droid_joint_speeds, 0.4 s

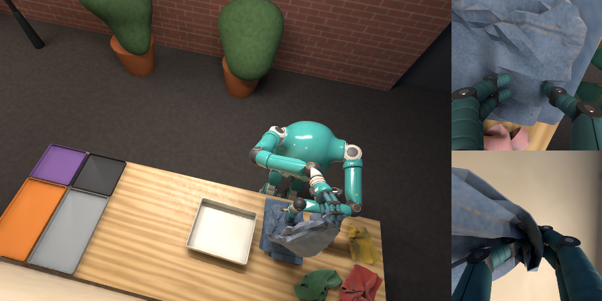R joints 123 49 -56 79 -150 50 -123, 603 -46 1628, 91 26 33, -34 0 94, 2, tips 0 -9 144, 12 9 148, -12 10 149. L joints 86 28 -75 98 -99 87 -82, 388 -25 889, 0 0 -100, -98 -18 0, 42, tips 0 30 145, 12 -29 146, -12 -29 147. Torso joints 482. Base. Camera 904 -411 2483, -48 -7 -87, -23 97 5

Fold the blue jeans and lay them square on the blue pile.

[0.00, 0.00, 0.00, 0.00, 0.00, 0.00, 0.00, 1.00, 0.000, 0.000, 0.000, 0.000, 0.000, 0.000, 0.000, 0.000, 0.000, -0.02, -0.01, -0.02, -0.01, -0.03, -0.03, -0.01, 0.67, 0.000, 0.000, 0.000, 0.000, 0.000, 0.000, 0.000, 0.000, 0.000, 0.000, 0.000, 0.000, 0.000]
